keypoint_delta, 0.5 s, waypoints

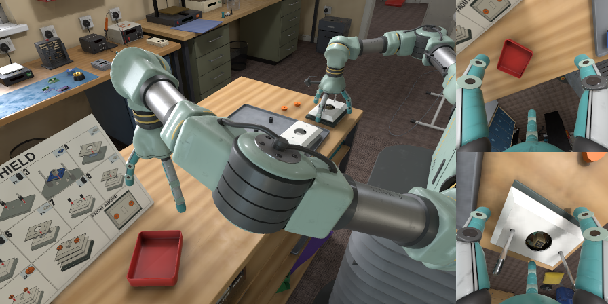R 363 624 1021, 0 100 0, 64 0 77, 142, tips 0 -81 147, 70 40 147, -70 40 146. L -150 435 456, 0 100 0, 54 0 84, 142, tips 0 82 147, 71 -41 147, -71 -41 147. Base. Camera 655, -3 62 78, 100 5 0

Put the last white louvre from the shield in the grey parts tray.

R500502500506500508495500494t500505500i494497500m506496500 L500500500500500500500500500 B500500500
